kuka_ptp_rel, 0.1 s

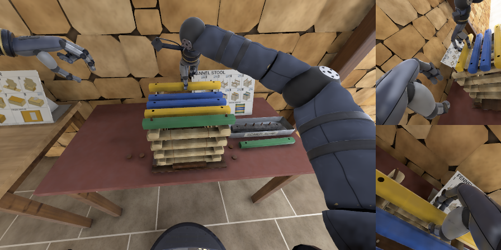R joints 102 13 -81 75 67 -84 58, 644 2 308, 0 1 -100, 100 6 0, 28, tips 15 25 124, 24 68 126, 6 68 125, -10 43 56, -22 41 51. L joints 104 73 -76 86 132 -66 -40, 548 332 401, 26 -37 -89, -52 72 -45, 44, tips 15 -17 124, 24 -76 125, 6 -76 125, -10 -40 66, -21 -39 59. Torso joints 606. Base. Head -1 45. Camera 132 -1 569, 71 -1 -71, -2 -100 0

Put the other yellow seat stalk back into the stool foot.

R: PTP_REL {A1 -0.35, A2 0.27, A3 -0.11, A4 0.51, A5 -0.27, A6 0.18, A7 0.29}
R: GRIP(13.8)
L: PTP_REL {A1 0.02, A2 -0.02, A3 0.00, A4 0.03, A5 -0.03, A6 0.02, A7 0.05}
L: GRIP(44.4)
